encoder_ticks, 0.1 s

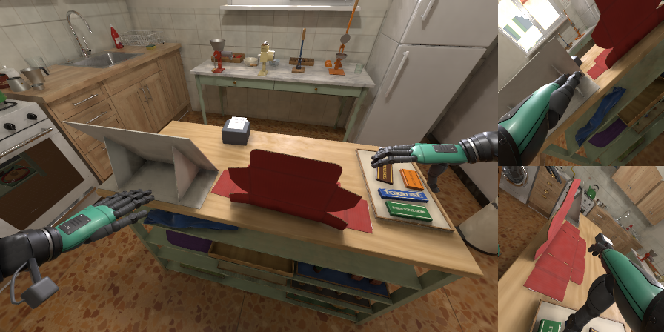R joints 41 48 -7 64 94 -96 -77, 510 -393 983, 7 22 -97, 31 92 23, 96, tips 15 -36 106, 21 130 107, 4 130 109, -12 131 104, -31 125 83. L joints 64 117 -99 140 24 -5 49, 323 317 942, 27 -11 -96, -88 38 -29, 29, tips 55 -104 74, 27 -143 97, 4 -153 102, -17 -144 98, -40 -123 85. Torso joints 311. Base. Head 4 39. Camera 111 6 1373, 74 5 -67, 7 -100 0
2511,2592,1965,2775,3113,955,1175,96,15,-36,106,21,130,107,4,130,109,-12,131,104,-31,125,83,2773,3383,927,3643,2317,1989,2601,29,55,-104,74,27,-143,97,4,-153,102,-17,-144,98,-40,-123,85,311,0,0,2048,2091,2489

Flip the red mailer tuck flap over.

2510,2557,1990,2745,3065,940,1157,96,15,-36,106,21,129,107,4,130,109,-13,132,104,-31,125,83,2779,3357,909,3625,2341,1980,2575,29,55,-104,74,27,-143,97,4,-153,103,-17,-144,98,-40,-123,85,336,0,0,2048,2090,2488
